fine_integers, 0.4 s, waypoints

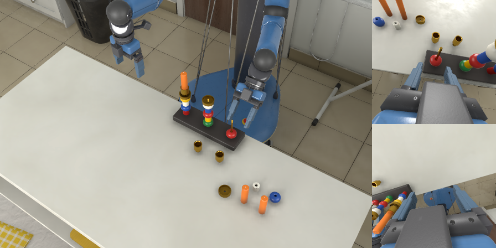R 638 2 206, 0 0 -100, 0 -100 0, 94. L 496 371 69, 70 10 -71, 13 -99 -1, 56. Camera 1276 889 1217, -44 -44 -78, -67 74 -4
63773,169,20641,31415,-1,0,9400,49642,37067,6919,-28445,-1836,-11786,5632

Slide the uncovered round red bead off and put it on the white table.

63820,209,20601,31415,0,-3,9400,53585,37068,4722,-28571,-1765,-11774,6132
